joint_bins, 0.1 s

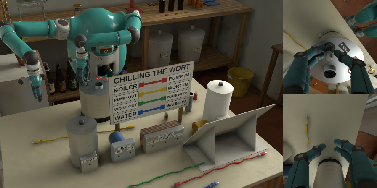R joints 79 99 -79 105 -78 77 18, 391 -454 972, 0 0 -100, -100 -9 0, 21, tips 0 -20 146, 12 19 147, -12 18 146. L joints 105 3 -69 73 -88 93 -134, 342 -192 1000, 0 0 -100, -69 72 0, 21, tips 0 19 145, 12 -19 146, -12 -19 147. Torso joints 484. Base. Camera 1815 -509 1877, -76 35 -55, 40 91 2

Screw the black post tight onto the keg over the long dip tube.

128 128 128 128 128 128 128 43 128 128 128 128 128 128 128 128 128 129 128 128 127 129 127 167 52 128 128 128 128 128 128 128 128 128 128 128 128 128
